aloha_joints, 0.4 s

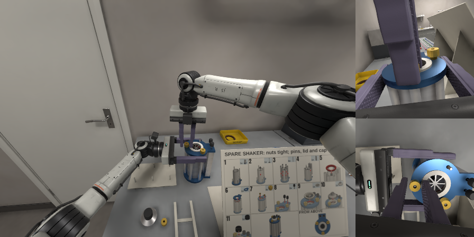R joints 105 10 -99 62 -75 92 -121, 555 -58 196, 0 0 -100, -16 -99 0, 29. L joints 48 6 -39 55 -60 66 -87, 552 -122 164, -4 -100 0, -100 4 0, 100. Torso joints 401. Base. Camera 161 -4 537, 87 -4 -48, -4 -100 0
[0.835, 0.107, -0.683, 0.954, -1.044, 1.145, -1.524, 0.78, 1.827, 0.178, -1.723, 1.076, -1.303, 1.597, -2.104, 0.23, 0.401, 0.000, 0.000, 0.000]

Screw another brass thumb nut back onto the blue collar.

[0.834, 0.106, -0.683, 0.952, -1.044, 1.144, -1.521, 0.71, 1.827, 0.176, -1.725, 1.069, -1.302, 1.599, -2.083, 0.08, 0.401, 0.000, 0.000, -0.001]
